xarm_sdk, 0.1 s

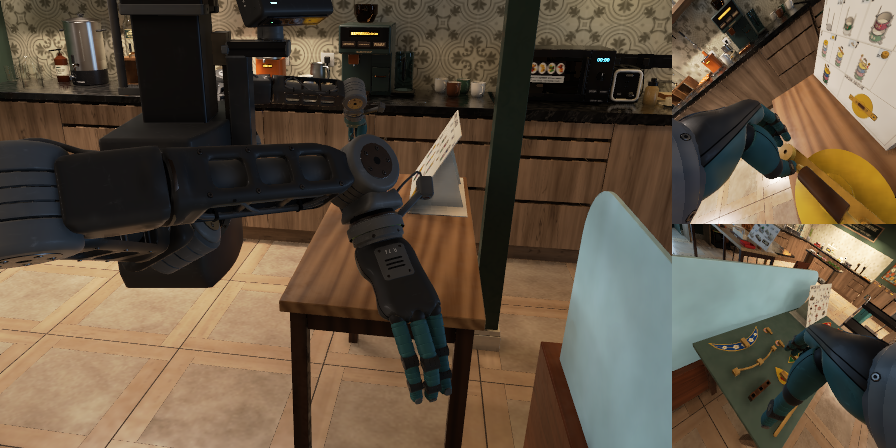R 362 -445 1054, 14 5 -99, 26 -96 -1, 96, tips 15 -12 123, 21 106 124, 4 106 125, -13 107 122. L 352 751 979, 0 0 -100, -10 -100 0, 31, tips 15 -24 125, 24 -70 125, 7 -70 125, -10 -40 66. Base. Camera 262 -990 1438, 1 93 -38, 100 -1 0
right.set_servo_cartesian([362.3, -445.2, 1053.5, -179.2, -8.3, 15.1])
right.set_gripper_position(850)
right.move_thumb(15.0, -11.9, 123.1)
right.move_index(21.1, 105.6, 124.2)
right.move_middle(4.0, 106.2, 125.3)
right.move_ring(-12.5, 106.7, 121.6)
left.set_servo_cartesian([352.1, 750.8, 978.8, 179.9, 0.0, -5.5])
left.set_gripper_position(277)
left.move_thumb(15.0, -23.7, 124.6)
left.move_index(23.7, -70.1, 125.2)
left.move_middle(6.6, -69.7, 125.4)
left.move_ring(-10.0, -40.3, 65.9)
base.move(0.0, 0.0, 0.0)

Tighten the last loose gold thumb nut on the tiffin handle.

right.set_servo_cartesian([362.2, -445.3, 1053.6, -179.2, -8.2, 15.1])
left.set_servo_cartesian([348.9, 751.2, 973.8, 179.9, 0.0, -6.5])
left.set_gripper_position(210)
left.move_thumb(15.0, -30.7, 123.6)
left.move_index(23.7, -68.1, 125.2)
left.move_middle(6.6, -66.7, 124.4)
left.move_ring(-10.1, -40.6, 65.6)
base.move(0.0, 0.1, 0.0)
